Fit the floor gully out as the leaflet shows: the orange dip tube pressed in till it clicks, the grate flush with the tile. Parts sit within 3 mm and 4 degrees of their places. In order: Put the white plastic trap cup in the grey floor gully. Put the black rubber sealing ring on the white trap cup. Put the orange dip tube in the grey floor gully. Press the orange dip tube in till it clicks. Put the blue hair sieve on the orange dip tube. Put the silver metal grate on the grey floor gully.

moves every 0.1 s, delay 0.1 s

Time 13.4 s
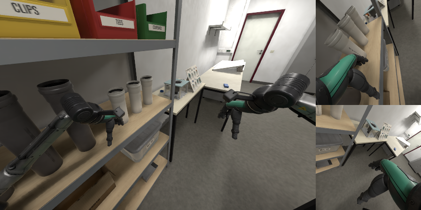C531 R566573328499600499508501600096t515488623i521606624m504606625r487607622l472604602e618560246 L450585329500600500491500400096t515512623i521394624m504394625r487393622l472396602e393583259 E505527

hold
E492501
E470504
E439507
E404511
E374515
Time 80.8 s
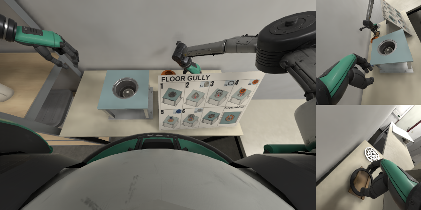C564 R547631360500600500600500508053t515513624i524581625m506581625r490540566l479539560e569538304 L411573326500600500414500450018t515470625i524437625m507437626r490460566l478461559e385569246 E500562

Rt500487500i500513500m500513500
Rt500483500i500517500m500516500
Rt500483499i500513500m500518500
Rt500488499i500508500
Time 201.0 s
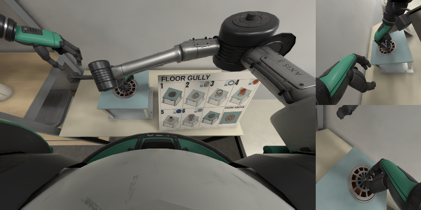C564 R458599319499600503496497600002t515535624i516558625m507545562r490543555l478542551e543537305 L411573326500600500414500449047t515484625i524422625m506422625r490460566l479461560e383567245 E500562

Rt500499500i500501500
Rt500498500i500502500
R500500499t500498500i500502500
Rt500493500i499507499m500499504r500498504l500498503
Rt500493500
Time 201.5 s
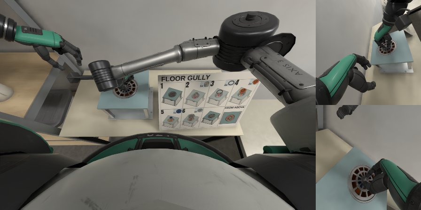C564 R458599319499600503496497600005t515532624i516561626m507545562r490543555l478542551e543537305 L411573326500600500414500449047t515484625i524422625m506422625r490460566l479461560e383567245 E500562

R500500500t500493501i499504500m500499508r500498507l501498506
Rm500500505l500500504
Rr500500503l501500502
Rm500500502r500500502l500500502
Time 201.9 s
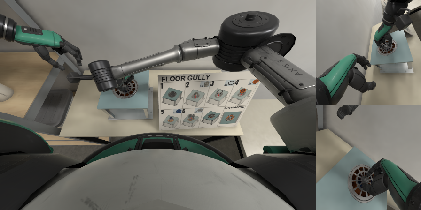C564 R458599319499600503496497600014t515526624i515567625m507544570r490541562l478540556e543537305 L411573326500600500414500449047t515484625i524422625m506422625r490460566l479461560e383567245 E500562

Rm499500502r500500502
Rr500500502
Rm500500502r500500502l500500501
R500499500t500495500i500503500m500500502l501500501
R500493500t500488500i500508500m500500502
R500485500t500482499i500513500
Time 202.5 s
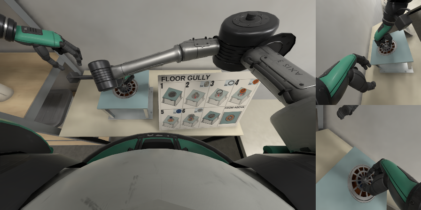C564 R458599319499600503496497600017t515523624i515568626m506544573r490541566l479540559e543537305 L411573326500600500414500449047t515484625i524422625m506422625r490460566l479461560e383567245 E500562

R501475500t500484500i500517500l500499501
R502470501500499500500t500485500i500518500
R503469504500497500500t500486500i500518499
R505471507500494500500t500486500i500516499
